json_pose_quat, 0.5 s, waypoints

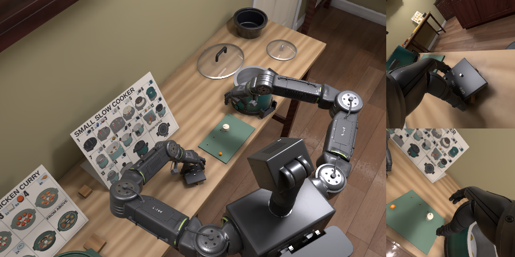R 562 -200 200, 0 0 -100, 87 50 0, 70, tips 13 -2 104, 20 81 105, 6 81 106, -9 34 55, -19 34 49. L 474 52 30, 0 0 -100, 18 98 0, 80, tips 12 8 104, 20 -85 105, 5 -84 105, -8 -33 55, -18 -32 49. Base. Camera -250 439 1399, 53 -29 -80, -48 -88 0
{"right": {"position": [0.562, -0.200, 0.200], "rotation": [0.001, -0.500, -0.866, 0.001], "gripper": 0.070, "thumb": [0.013, -0.002, 0.104], "index": [0.020, 0.081, 0.105], "middle": [0.006, 0.081, 0.106], "ring": [-0.009, 0.034, 0.055], "little": [-0.019, 0.034, 0.049]}, "left": {"position": [0.474, 0.052, 0.030], "rotation": [0.001, -0.090, -0.996, 0.001], "gripper": 0.080, "thumb": [0.012, 0.008, 0.104], "index": [0.020, -0.085, 0.105], "middle": [0.005, -0.084, 0.105], "ring": [-0.008, -0.033, 0.055], "little": [-0.018, -0.032, 0.049]}, "base": [0.000, 0.000, 0.000]}

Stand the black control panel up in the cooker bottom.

{"right": {"rotation": [0.001, -0.499, -0.867, 0.001], "gripper": 0.071, "thumb": [0.012, -0.003, 0.104], "middle": [0.005, 0.081, 0.106], "ring": [-0.009, 0.034, 0.056], "little": [-0.018, 0.034, 0.049]}, "left": {"position": [0.473, 0.049, 0.041], "rotation": [-0.002, -0.090, -0.996, 0.003], "gripper": 0.061, "thumb": [0.013, -0.016, 0.106], "index": [0.019, -0.071, 0.107], "middle": [0.005, -0.073, 0.105], "ring": [-0.008, -0.033, 0.051], "little": [-0.018, -0.033, 0.046]}}
